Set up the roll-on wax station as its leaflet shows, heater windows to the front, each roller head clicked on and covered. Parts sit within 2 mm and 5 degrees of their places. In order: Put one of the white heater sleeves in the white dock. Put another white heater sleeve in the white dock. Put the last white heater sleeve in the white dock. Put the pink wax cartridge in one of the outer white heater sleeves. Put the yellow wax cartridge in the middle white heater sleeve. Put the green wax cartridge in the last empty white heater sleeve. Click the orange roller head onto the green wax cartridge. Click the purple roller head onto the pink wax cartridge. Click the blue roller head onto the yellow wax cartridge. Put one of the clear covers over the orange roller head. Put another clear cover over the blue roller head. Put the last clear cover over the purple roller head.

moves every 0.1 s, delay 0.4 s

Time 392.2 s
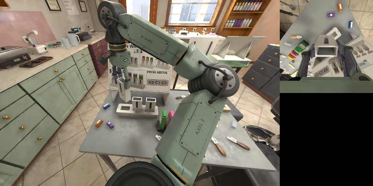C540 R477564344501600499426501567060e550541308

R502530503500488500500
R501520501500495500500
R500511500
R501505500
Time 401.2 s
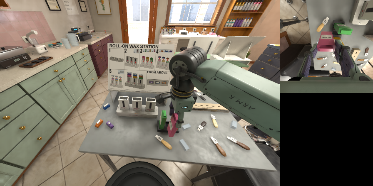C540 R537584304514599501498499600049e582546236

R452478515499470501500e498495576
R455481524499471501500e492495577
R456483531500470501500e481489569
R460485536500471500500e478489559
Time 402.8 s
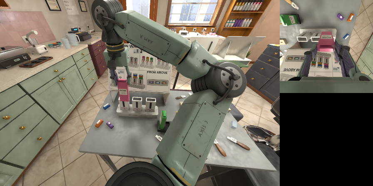C540 R477561346502599512400501508049e553538304

R500502502
hold
hold
hold
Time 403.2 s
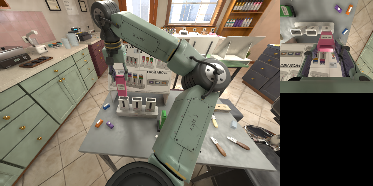C540 R473562354502599513400501508049e546538309

R500508501
R501517502500501500500
R501520502
R501519500
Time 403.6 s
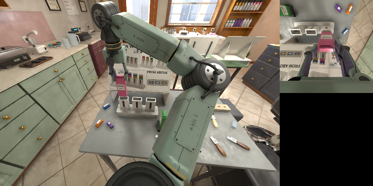C540 R473562354502599514400500509049e547538309

R500522499
R500527500
R500533500
R500538500
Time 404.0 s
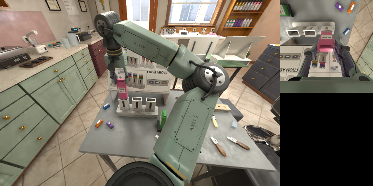C540 R474569355502599514400501509049e548541309

R500535500
R501527499
R501520499
R500513500
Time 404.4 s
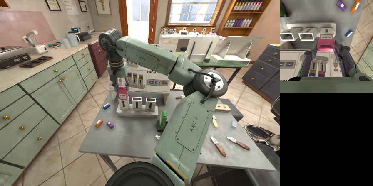C540 R474582355502599514400501509049e551546310

R500507500
R500502500
hold
R500502500
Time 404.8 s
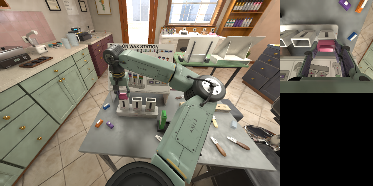C540 R474594354502599514400500509049e554552311

R500502500500500500515
R500502500500500500511
hold
hold
hold
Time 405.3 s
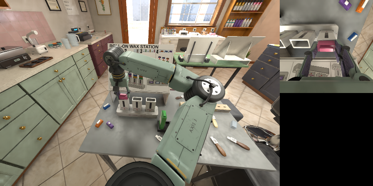C540 R474594355502599514400500509049e554553311

hold
R501489500
R501478499
R500474499
R502478499500501500508
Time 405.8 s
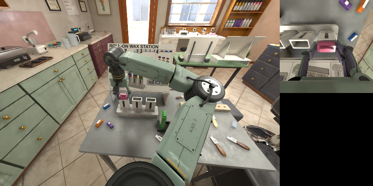C540 R474595354502599514400500509061e554553311

R514482495500506500500
R528486490500513500500
R540487485500521500500
R547487482500528500500
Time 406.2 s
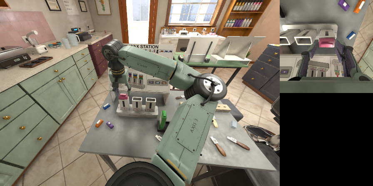C540 R474587354502599514400500509061e553550311

R549488480499530500500e527488459
R550490479499530500500
R552493479500531499500
R553497479500532499500
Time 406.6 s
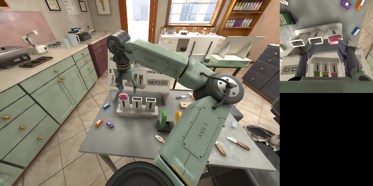C540 R485580350504599514404500528069e559546302

R552502478499531500500
R552507477499531500500
R551509479499531500500
R548510481499530500500
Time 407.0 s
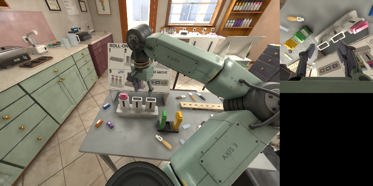C540 R507576341509599511426499568069e571542284

R545511481499528499500
R543511481500526499500
R534511485500520499500
R524512490500513500500
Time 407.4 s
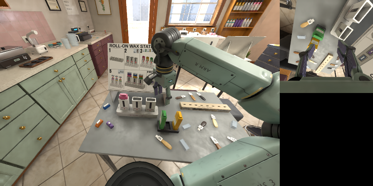C540 R529578332513599505465500594069e579544264

R513510495500506500500
R506507497
R502504498e499498497
hold
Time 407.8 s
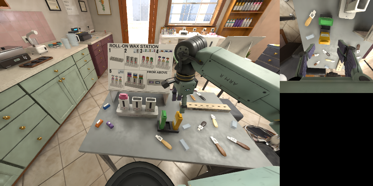C540 R547583324514599500503500600069e583546249

hold
R500511500
R499522501
R499528500500501500500
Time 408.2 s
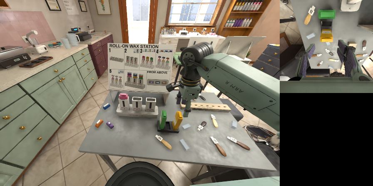C540 R551586322514599499508500600069e583548245

R500527499
R500522499
R500515500
R500508500
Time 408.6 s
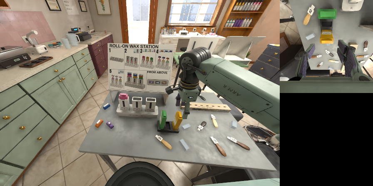C540 R551591322514599499508500600069e584550245

hold
hold
R500500500500500500460
R500500500500500500460
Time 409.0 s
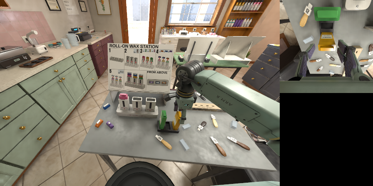C540 R551600322514599499509500600069e585554245

R500500500500500500460
R500500500500500500460
R500500500500500500460
R500500500500500500490
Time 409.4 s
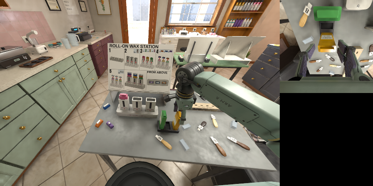C540 R551601322514599499509500600068e586555244

R500500500500500500490
R500500500500500500490
R500498500
R500487500
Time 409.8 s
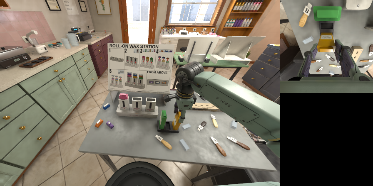C540 R551601322514599499509500600050e586555244

R500475500
R499472499
R499476500
R500486500
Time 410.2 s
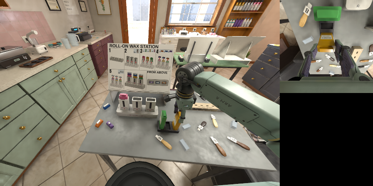C540 R551601322514599499509500600049e586554244

hold
hold
hold
hold
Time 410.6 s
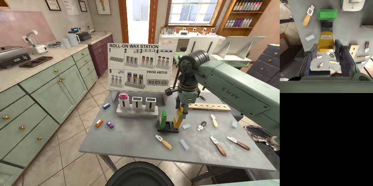C540 R551590322514599499509500600049e584550245

R500489502500496500500
R499478505500490500500
R495470515500481499500e495489516
R489468525500473499500e492484525
R480468528499469500500e491485532
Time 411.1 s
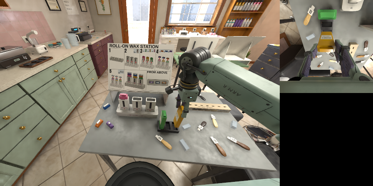C540 R551589322514599499509500600049e584549245

R473468528500467500500e490489536
R466470526501466500500e488490535
R462474523500466500500e486487532
R458478520500467500500e485489533
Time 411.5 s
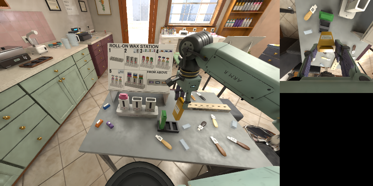C540 R549577328514599502482500598049e582545251

R455482519501467500500e485494535
R453489517501468500500
R451494516500467500500
R452498515500468501500
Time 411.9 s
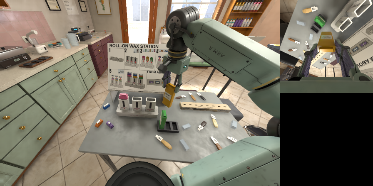C540 R535565339511599508436501577049e576539267

R454501513500471501500
R462504510501481500500
R470505507501492500500
R481504504
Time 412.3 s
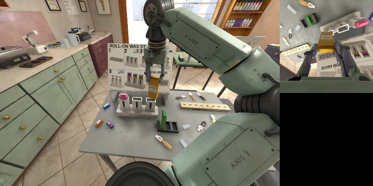C540 R514559347506599512407501537049e569538283

R490503502
R496502501
R499502500
hold
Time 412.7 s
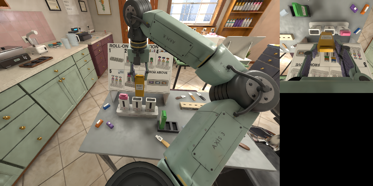C540 R497561352502599514400501508049e562539295

R500501500
hold
hold
hold
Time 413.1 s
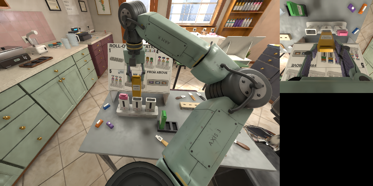C540 R494562352502599514400500508049e561539296

R501509500
R501518500
R501520500
R500518500
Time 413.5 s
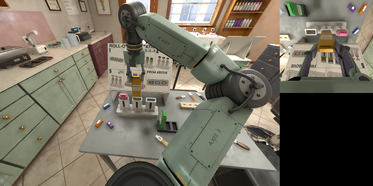C540 R494562352502599514400500509049e561539296

R500522499
R501529499e508512498
R501535500e509515498
R500538501e508517500
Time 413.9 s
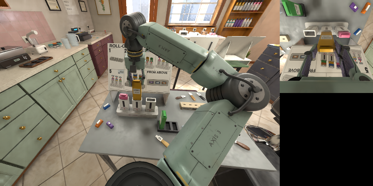C540 R495569352502599514400500509049e563542296

R499534501
R500528500
R500519499
R500513499
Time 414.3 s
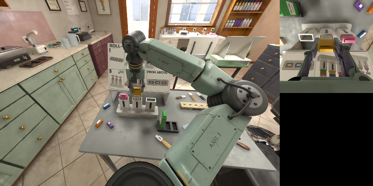C540 R495583352502599514400500509049e566548296

R500507500
hold
hold
R500505500499499500514
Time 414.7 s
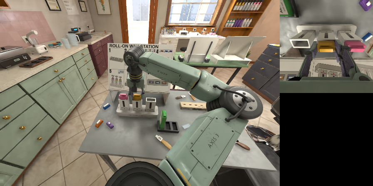C540 R495594352502599514400500509049e568553296

R500505500499499500511
hold
hold
hold
hold
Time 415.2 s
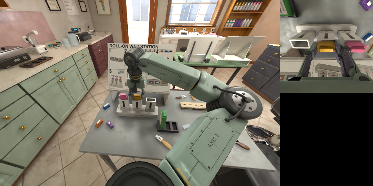C540 R495594352502599514400501508050e568554297

hold
hold
R500488500
R501476500500501500500
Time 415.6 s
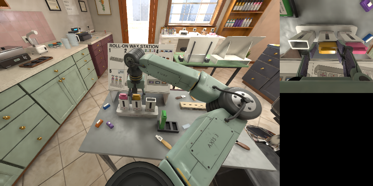C540 R495595352501599513400500508061e568554297

R502472499500502500500
R504475497499506500508
R513478492497516501500
R523480486496527501500
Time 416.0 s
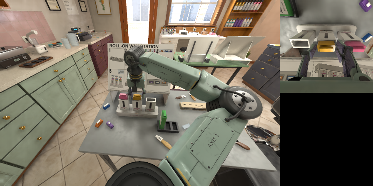C540 R495592352501599514400500508061e568554296

R531485482495533502500
R534489478494537503500
R534494475494538504500
R534498473494538504500e516493458
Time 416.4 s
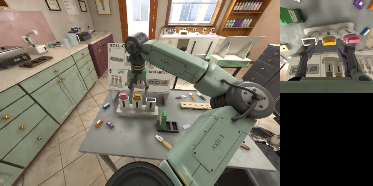C540 R499581350502599511403500525069e567547294

R533502473495537505500e516496454
R533506473496538506500e516500451
R531510474497536506500
R527512476498532505500
